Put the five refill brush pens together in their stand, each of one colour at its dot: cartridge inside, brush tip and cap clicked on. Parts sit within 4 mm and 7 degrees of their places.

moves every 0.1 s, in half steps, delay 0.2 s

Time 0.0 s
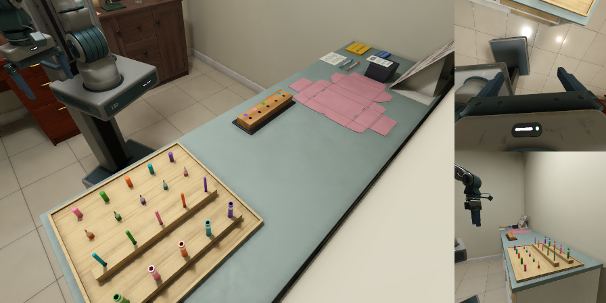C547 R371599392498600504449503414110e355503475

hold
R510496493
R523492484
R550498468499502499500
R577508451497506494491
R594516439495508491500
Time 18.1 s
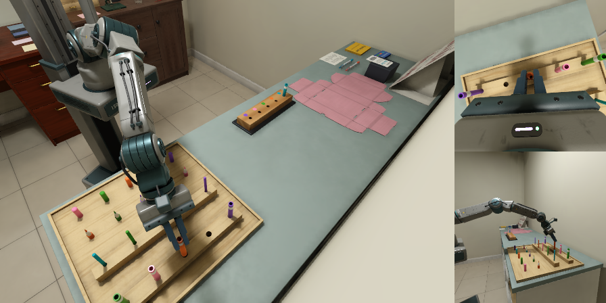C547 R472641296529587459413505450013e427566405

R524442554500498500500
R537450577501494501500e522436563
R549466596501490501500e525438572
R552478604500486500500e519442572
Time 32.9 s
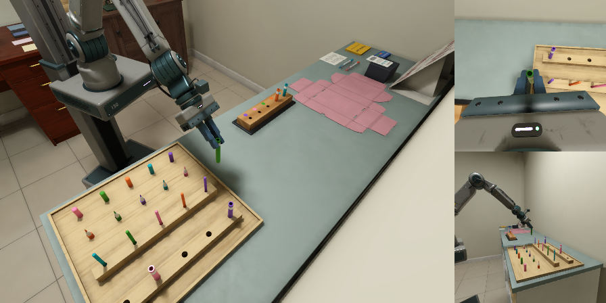C547 R499621364556576466442506418012e413522436

R556514603500478500500
R553516600501478499500
R553516603501478499500
R552514602500478500500
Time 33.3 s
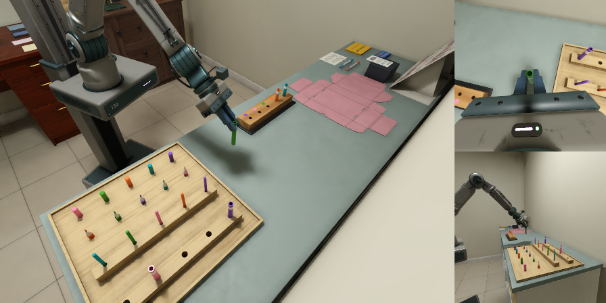C547 R510623383560576475455506411012e415522438

R552512599500480500500
R553512597500480500500
R555512596500480500500
R552514599500482500500
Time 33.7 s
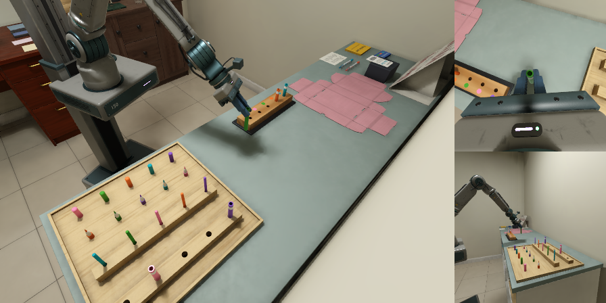C547 R522626404563576484469506405012e420524442

R549516601500484500500
R550518603500484500500
R556518603500486500500
R556514600501488499500
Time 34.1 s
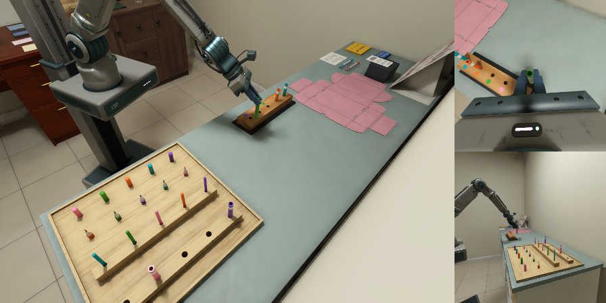C547 R533629425565576492481506402012e427527450

R552512599501490499500
R543512583
R535516568
R522518545
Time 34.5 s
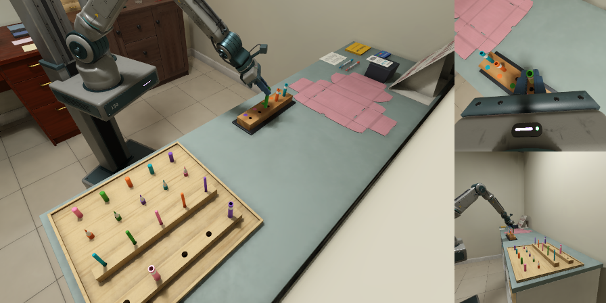C547 R545632445565576497488507401012e436531463

R509516524
R502508509
hold
hold
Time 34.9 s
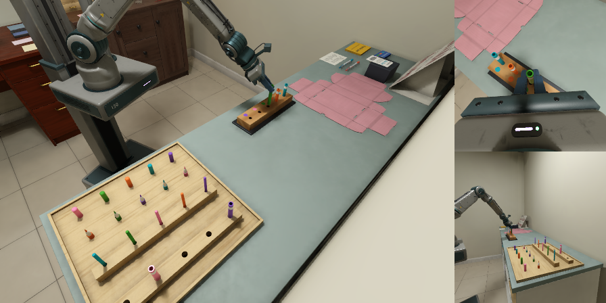C547 R548636452566576497488507401012e439534468

hold
R500510503
R500522506
R501526504
R501520501
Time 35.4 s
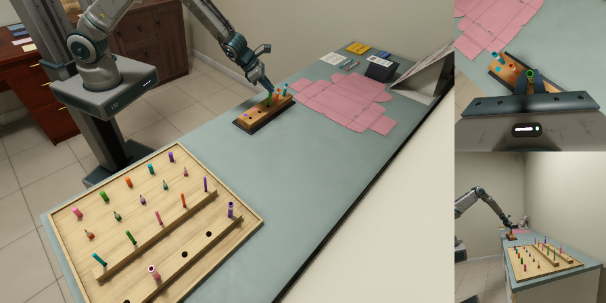C547 R548638452565576497488507401012e440535467

R500512500
hold
hold
hold
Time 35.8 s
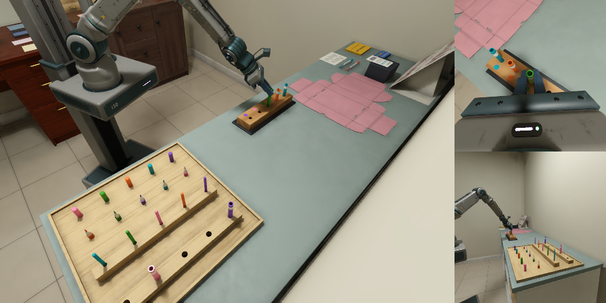C547 R548641453565576497488507401012e441537466

hold
hold
R501514501
R500530503
R501534501
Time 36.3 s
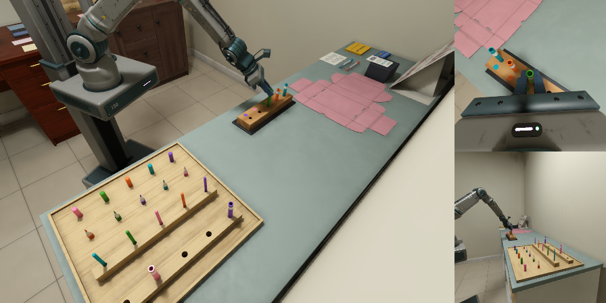C547 R548643453565576497488507401012e442537466

R501526501
R501512501
R501506501500500500516
hold
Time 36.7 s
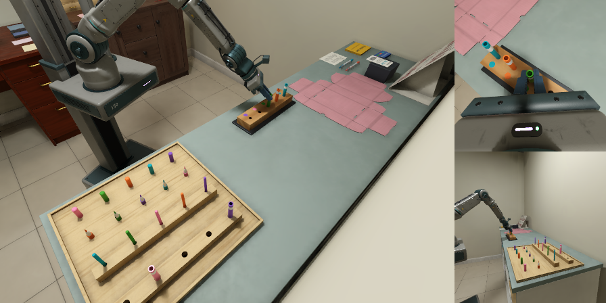C547 R548647453565576497488507401012e444540463

hold
hold
hold
hold
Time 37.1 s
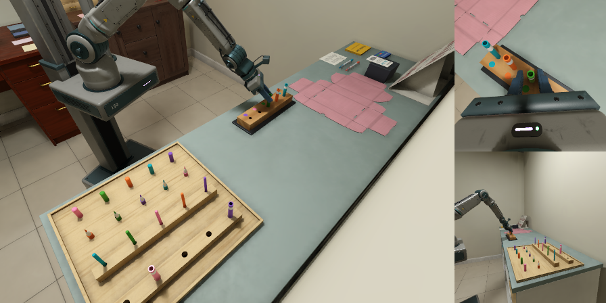C547 R548647453565576497488507401028e444540463

R499478499
R497456497
R495450491
R490460477
R479470444500504500500
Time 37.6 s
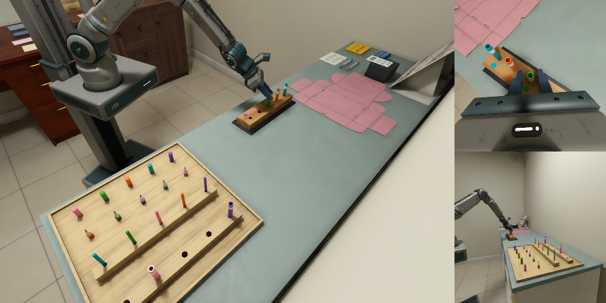C547 R548641453565576497488507401028e441536466

R464478416499508501500
R455488400499510501500
R451496399501512501500
R448496396501514501500
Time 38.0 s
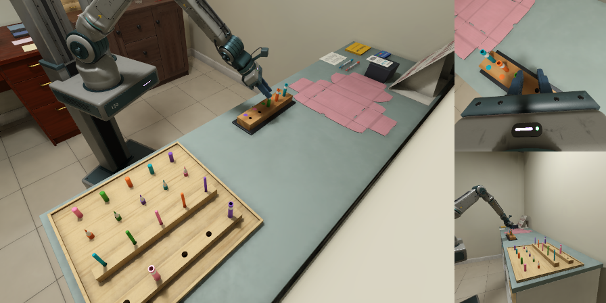C547 R542636439565576494484506401028e435532458

R447494397500516503500
R450496400500518503500
R450500400501520501500
R450502397501520501500
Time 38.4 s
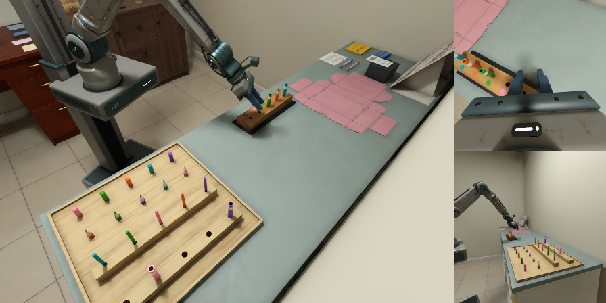C547 R530635418563577488473506404028e428529447

R448502396500520503500
R451500396500522503500
R454498396501522501500
R454496396501522501500
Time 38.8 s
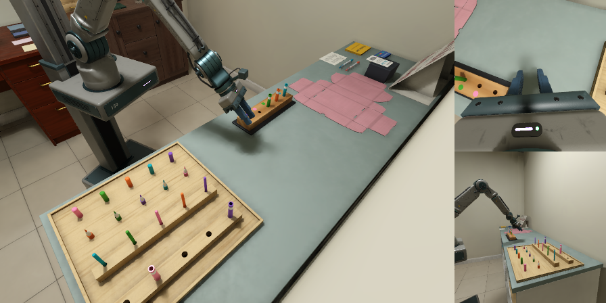C547 R519635396559578479460506409028e424528440

R448498396500524503500
R445498398500524503500
R445496398501524501500
R444498397501524501500
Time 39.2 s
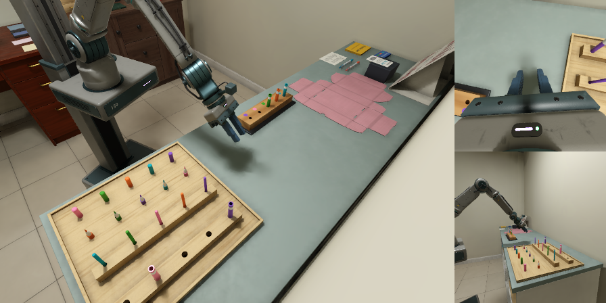C547 R506635372553579469443506418028e422529436

R447498400501524501500e509514489
R448498401501522501500
R450494400501522501500
R444498397500522503500
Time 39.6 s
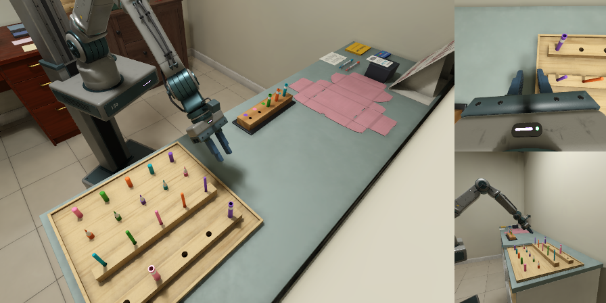C547 R495634353547580462431507428028e423531432

R448498398500522503500
R450500400501520501500
R451500399501520501500
R450498394501520501500
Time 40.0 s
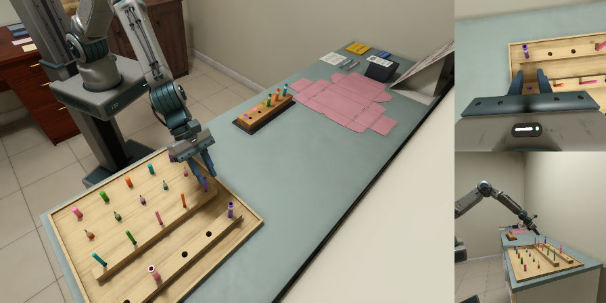C547 R483634332540581456421506440028e425537426

R451496393501518501500
R449498393500516500500
R447500394500514500500
R448502398500512500500e490564441
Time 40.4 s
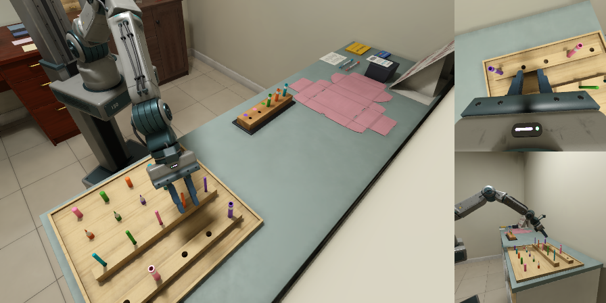C547 R472633311532582453413506451028e426548416

R451504404500510500500
R460510420500506500500
R468514438
R479520462
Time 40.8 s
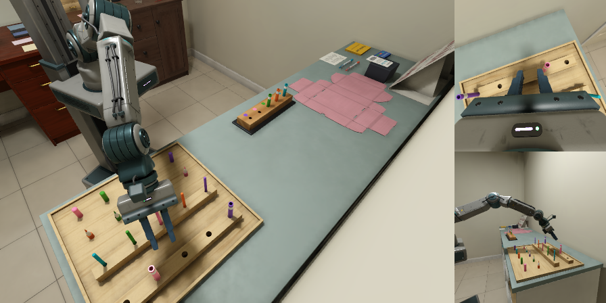C547 R461634290528582451409506458028e422561404

R488520481
R495512494
R497504497
hold
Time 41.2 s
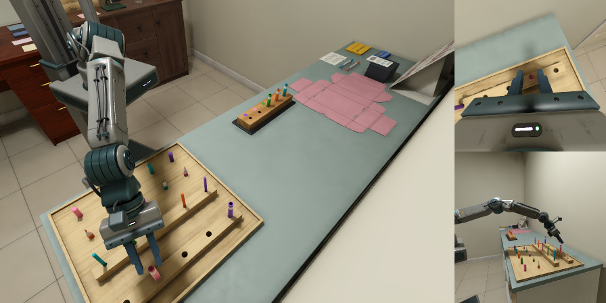C547 R457638283528582451409506459028e419567399

hold
R500520503
R500540503
R501546501
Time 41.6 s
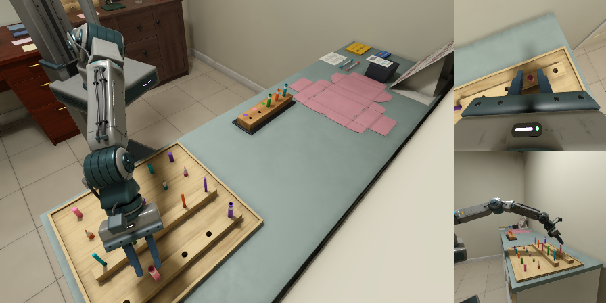C547 R457640283528582450409506459028e419568399

R500536500
R500518500
hold
hold
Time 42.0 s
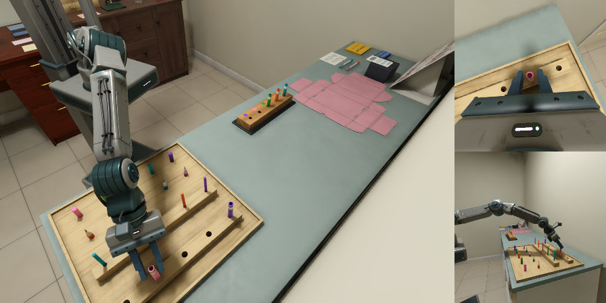C547 R457647283528582450409506459028e420571398

R501500501500500500472
hold
R500500500
hold
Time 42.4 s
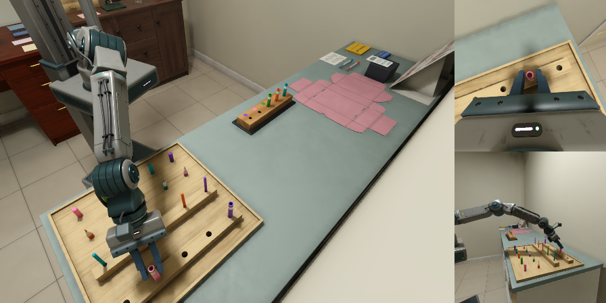C547 R457647283528582450409506459013e420571398

R500498500
R500486500
R499474501
R499466501
R499466501
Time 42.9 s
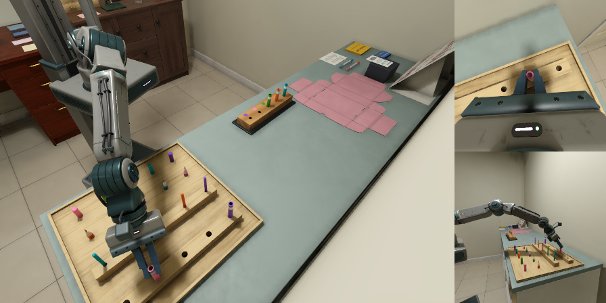C547 R457645283528582450409506459012e420570398

R500478500
hold
hold
hold
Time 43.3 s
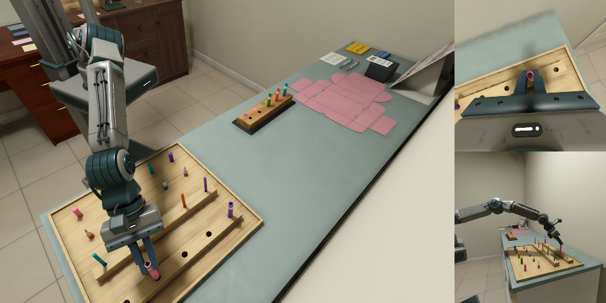C547 R457640283528582450409506459012e419567399

R501476504
R505452512
R517430533500498500500
R527428557500496500500
R537436577500492500500
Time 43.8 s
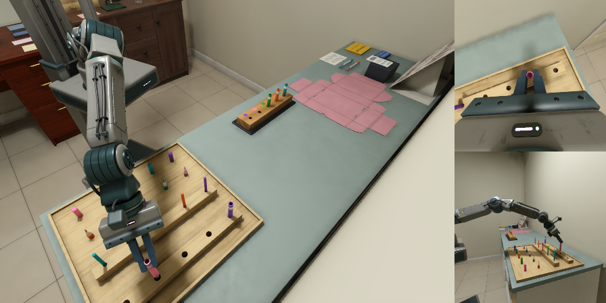C547 R458632286529582450409506458012e420561402

R542450588500490500500
R545466597501486501500e516432572
R547476603501484501500
R547486606501482501500
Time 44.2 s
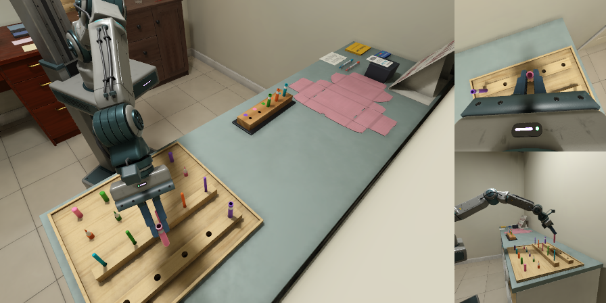C547 R466621301532582452412506453012e423544416

R544492606500482500500
R543500604500480500500
R546504607501478501500
R547508606501478501500
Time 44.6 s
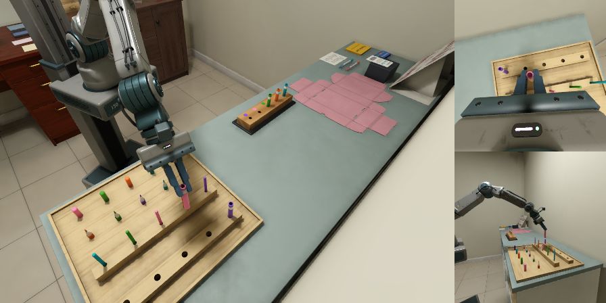C547 R476618323537582456419506442012e422533429

R546508604501478499500
R547508606501476499500
R551510607500476500500
R553512609501476501500
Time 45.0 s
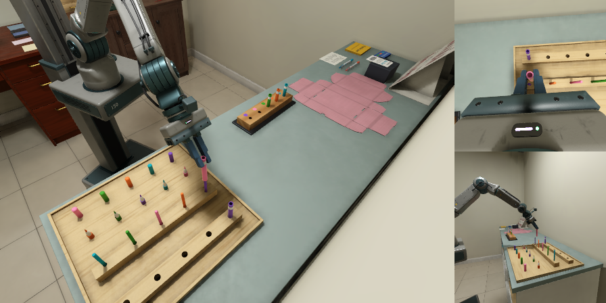C547 R487620345544582463429506429012e419526437

R551512610501476501500
R550510609500476500500e501488531
R550510609500476500500e503490530
R553514609501476499500e507496526
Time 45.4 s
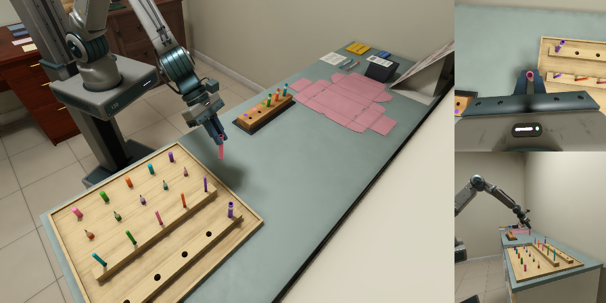C547 R500623370550582472445506417012e419523444

R553516609501476499500e510500523
R553518603500478500500e515504522
R552518602500480500500
R549516601500480500500
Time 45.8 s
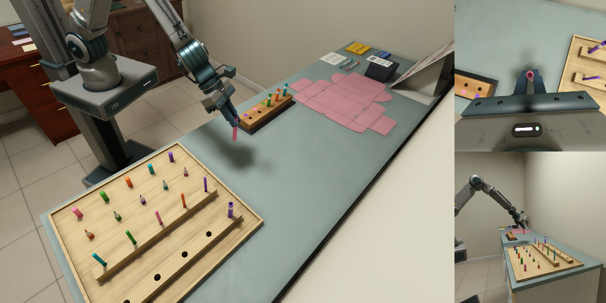C547 R511625390554582481458506409012e422523449

R543514601500480500500
R546514604500482500500
R551516607501484499500
R551518607500486500500
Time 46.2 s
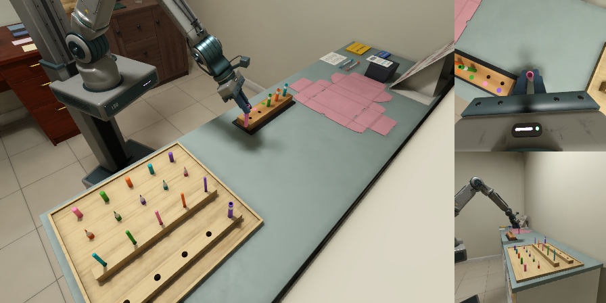C547 R522629411556582488472506404012e426524455

R549518601500488500500
R543516586
R534516567
R519516545500498500500
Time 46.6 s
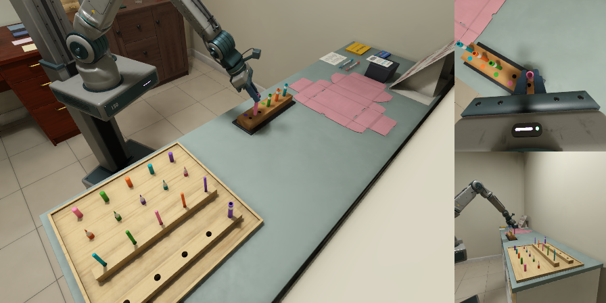C547 R533633433557582494481506402012e433528465

R510514529
R504508513
hold
hold
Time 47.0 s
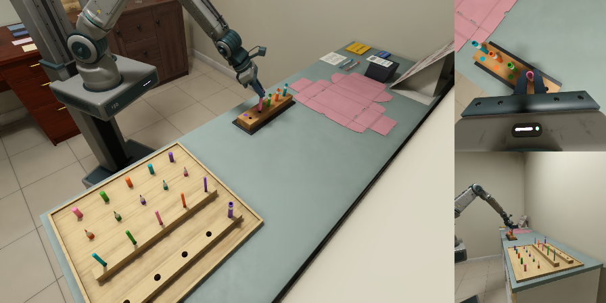C547 R537636442557582494482506402012e436530470

hold
R500512500
R500522500
R500524497
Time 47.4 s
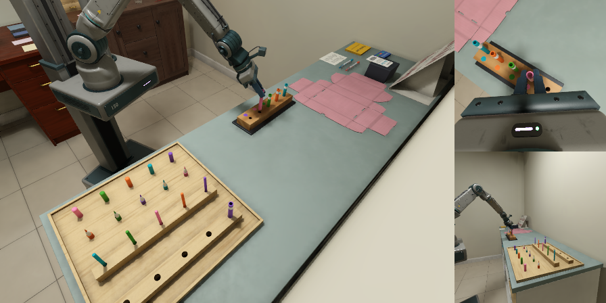C547 R537636442557582494482506402012e436531469

R499518496
R499510499
hold
hold
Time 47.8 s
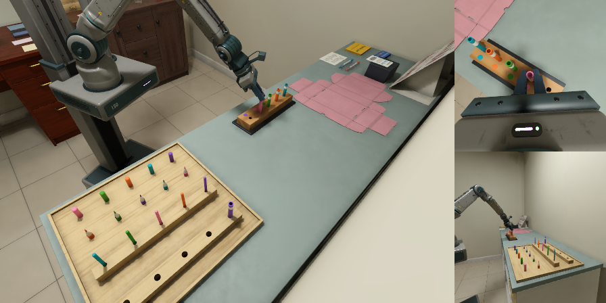C547 R537641442557582495482506402012e437532467

hold
R499516499
R501530499
R500534500
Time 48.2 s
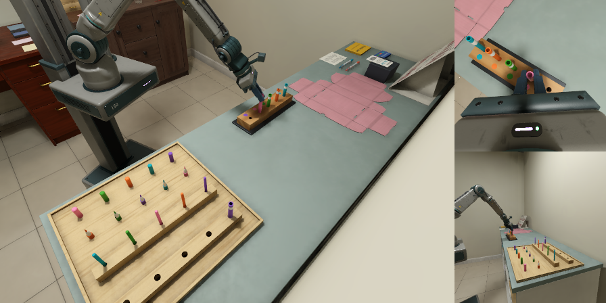C547 R537642442557582495482506402012e438533467

R499524501
R499512501
R500504500500500500516
hold
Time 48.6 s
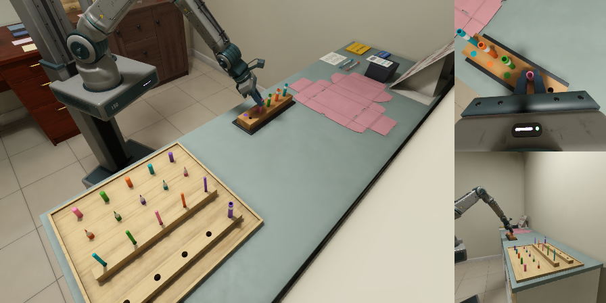C547 R537647442557582494482506402012e440536464

hold
hold
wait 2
R499478501
R497456497
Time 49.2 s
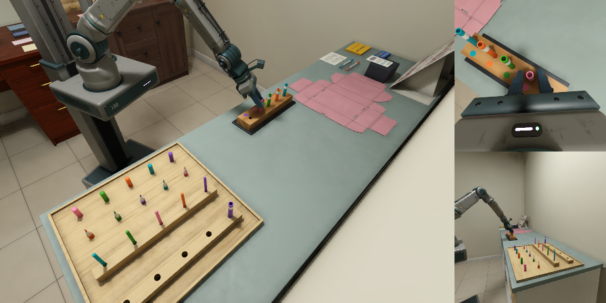C547 R537647442557582494482506402028e440536464

R496448487
R496456471500502500500
R489468437500506500500
R479480408500510503500e489492470
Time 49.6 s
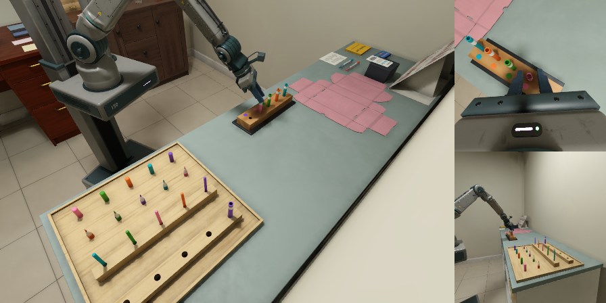C547 R536637438557582494481506402028e436531467

R474492391501514504500e495498467
R474500391501516504500e499504466
R471504388501518504500e500508465
R470502387501520504500e501510469
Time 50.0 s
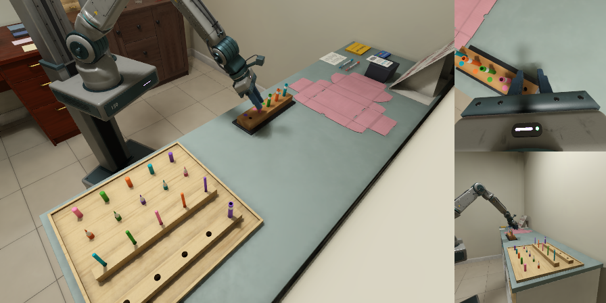C547 R531636419554583489472506404028e434530460

R470500387501522504500e504512472
R467502387501524504500e508514473
R466500385501524504500e508518473
R464500386501524504500e510522472
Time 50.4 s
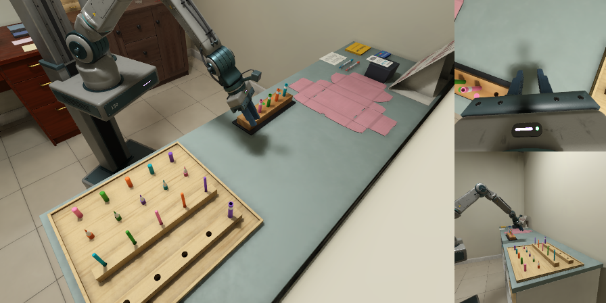C547 R523636395549585482457506410028e435533453

R466500388503524503500e511526471
R469498388503524503500e516530467
R472500385501524504500
R470500384501522504500
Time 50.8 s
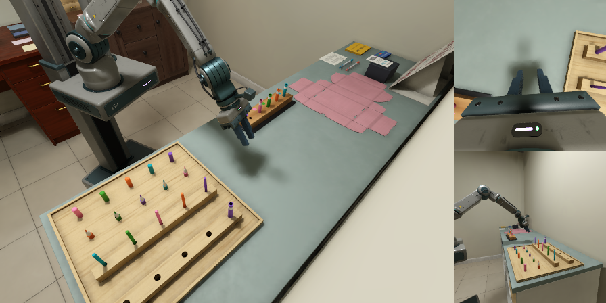C547 R515636371543587476442506419028e438538446

R467500384503520503500
R464498386503520503500
R467498389503518503500
R471500394501514501500
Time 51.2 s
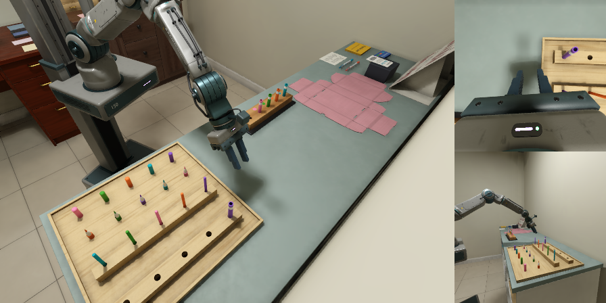C547 R507636347536589471430506429028e440547436

R476504408500510500500
R484510428
R492512453500502500500
R496514469
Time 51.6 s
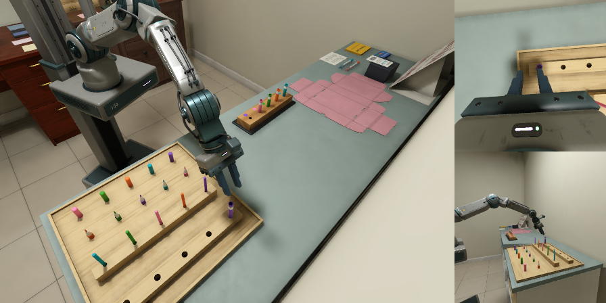C547 R502637328533589470425506435028e439558423

R498508486
R499502496
hold
R500500500
